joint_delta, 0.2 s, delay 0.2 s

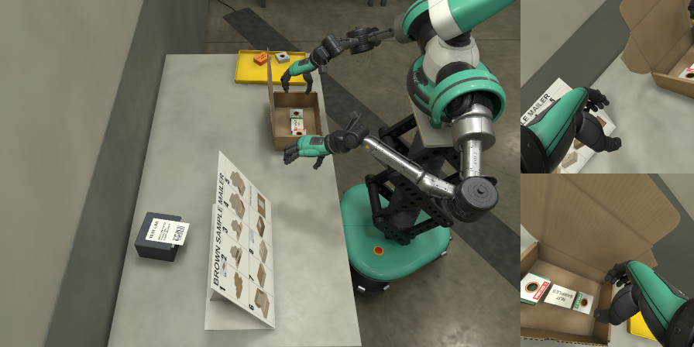R joints 48 32 -45 119 24 -105 61, 486 -115 137, 1 0 -100, 98 -20 1, 61, tips 15 9 124, 21 84 125, 4 85 125, -12 86 122, -28 87 109. L joints 35 79 -28 124 66 -53 24, 489 261 175, 18 -7 -98, -92 34 -19, 69, tips 14 -5 124, 21 -89 125, 4 -89 125, -12 -90 122, -28 -91 108. Torso joints 291. Base. Camera 618 1160 1208, 0 -63 -77, -100 0 0

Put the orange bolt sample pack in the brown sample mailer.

R423651625511561546491501t500499500i500501500m500500500r500501500l500500500 L500499499500498499500501t500500500i500500500m500500500r500500500l500500500 B500500500
